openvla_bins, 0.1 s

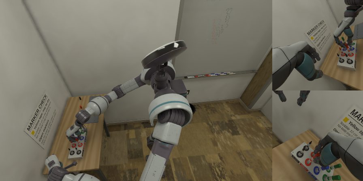R -495 400 1217, 3 72 69, -94 25 -22, 10, tips 22 42 154, 34 74 155, 8 72 155. L -524 497 977, -20 58 79, 74 62 -27, 40, tips 21 -28 153, 34 -88 154, 9 -88 154. Base. Camera 2056, -5 -72 -69

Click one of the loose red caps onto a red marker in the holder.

127 120 124 128 128 128 44 128 124 128 128 131 128 128 132 128 128 128 128 128 128 128 86 128 128 128 128 128 128 128 128 128 128 128 128
